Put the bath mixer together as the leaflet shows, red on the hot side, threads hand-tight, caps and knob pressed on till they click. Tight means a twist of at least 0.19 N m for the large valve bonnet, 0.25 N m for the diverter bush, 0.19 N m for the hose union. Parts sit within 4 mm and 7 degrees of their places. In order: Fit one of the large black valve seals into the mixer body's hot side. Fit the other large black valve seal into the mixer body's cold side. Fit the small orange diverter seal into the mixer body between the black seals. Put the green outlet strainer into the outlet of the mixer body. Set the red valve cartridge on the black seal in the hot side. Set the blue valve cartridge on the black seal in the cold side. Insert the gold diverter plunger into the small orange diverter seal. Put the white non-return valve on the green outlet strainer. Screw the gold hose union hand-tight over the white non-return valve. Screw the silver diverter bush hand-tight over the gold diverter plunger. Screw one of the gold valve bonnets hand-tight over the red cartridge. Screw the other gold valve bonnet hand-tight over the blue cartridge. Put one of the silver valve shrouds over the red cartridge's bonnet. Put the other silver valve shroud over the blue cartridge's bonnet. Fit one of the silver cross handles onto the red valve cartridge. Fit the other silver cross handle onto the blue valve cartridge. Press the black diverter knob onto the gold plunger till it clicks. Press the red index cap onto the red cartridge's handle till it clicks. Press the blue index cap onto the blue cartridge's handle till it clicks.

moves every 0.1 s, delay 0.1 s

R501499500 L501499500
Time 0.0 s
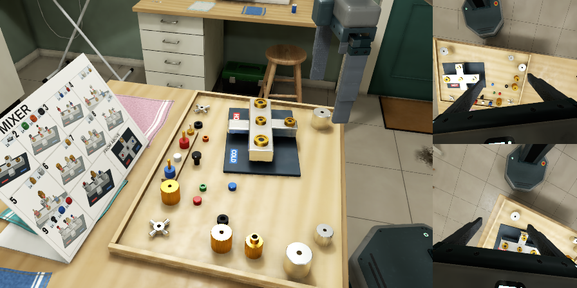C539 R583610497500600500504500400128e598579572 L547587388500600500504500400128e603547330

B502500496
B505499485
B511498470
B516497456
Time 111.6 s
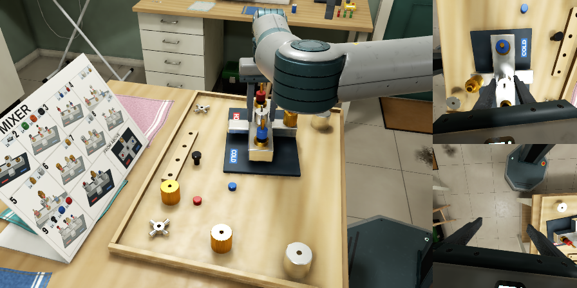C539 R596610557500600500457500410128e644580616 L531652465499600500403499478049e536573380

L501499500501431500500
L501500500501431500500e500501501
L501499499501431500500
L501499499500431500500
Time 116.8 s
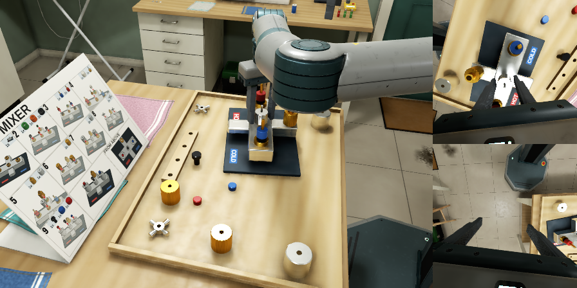C539 R596610557500600500457500410128e644580616 L531652465500600500422500438050e536573381

L502499499500431500500e499499502
L501499500501431500500
L501499500501431500500
L501501500501431500500
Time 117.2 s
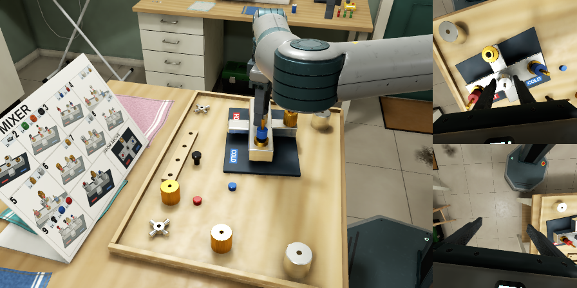C539 R596610557500600500457500410128e644579616 L531652465500600500495500400050e536573381

L500499500500431500500e499501503
L500499500500431500500
L501499500500431500500
L501500499501435500500e500502501
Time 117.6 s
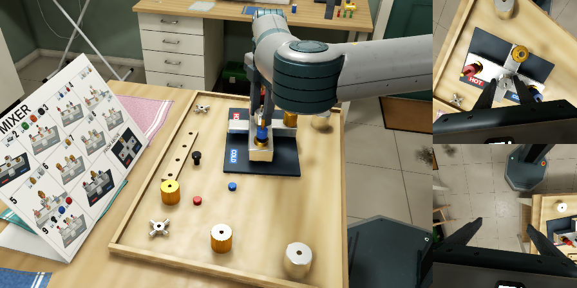C539 R596610557500600500457500410128e645579616 L531652465500600500564500423050e536573381

L501499499501455500500
L501499499500477500500
hold
hold
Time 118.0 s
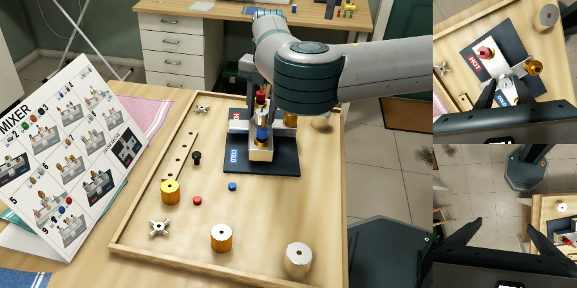C539 R596610557500600500457500410128e645579616 L531652465500600500589500454050e536573381

hold
L501499500500522501479
L501499500500544500500
L501499500500559500500e500498500
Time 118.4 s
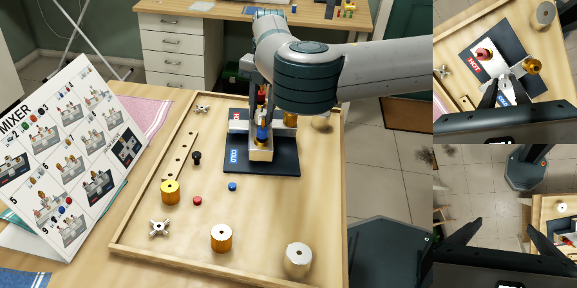C539 R596610557500600500457500410128e645579616 L531652465500600500576500435037e536573381

L500499500500563500500
L500499500500564500500
L500499500500564500500
L500499500500563500500e499499503
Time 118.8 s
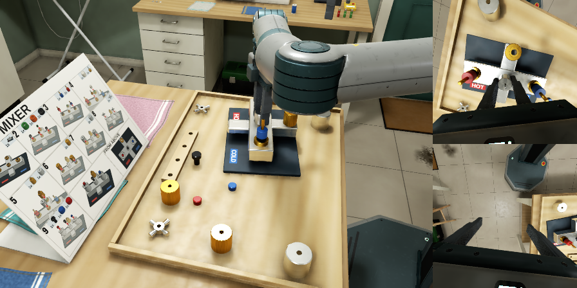C539 R596610557500600500457500410128e644580615 L531652465500600500509500400037e536573381

L500499500500563500500
L500499500500564500500
L500499500500564500500
L500499500500564500500e499500504
